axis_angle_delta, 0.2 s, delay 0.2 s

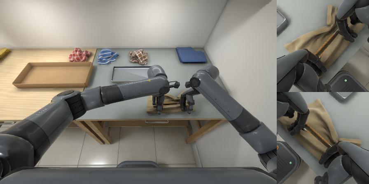R 419 -264 49, -69 0 -72, 71 19 -68, 30, tips 17 24 124, 26 70 125, 6 71 125, -13 40 67. L 416 -116 48, -69 0 -72, -71 19 68, 30, tips 17 -24 123, 26 -70 125, 6 -71 125, -13 -40 66. Base. Head 0 54. Camera 123 0 629, 58 0 -81, 0 -100 0

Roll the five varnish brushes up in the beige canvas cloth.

right position: 0.0 0.1 1.6; rotation: 0.01 -1.00 0.00 1.8; gripper: 3.0; thumb: 0.0 0.0 0.0; index: 0.0 0.0 0.0; middle: 0.0 -0.1 0.0; ring: 0.0 0.1 0.0
left position: -0.1 0.0 1.7; rotation: 0.01 -1.00 0.03 1.8; thumb: 0.0 0.0 0.0; index: 0.0 0.0 0.0; middle: 0.0 0.0 0.0; ring: 0.0 0.0 0.0
base: 0.0 0.0 0.0
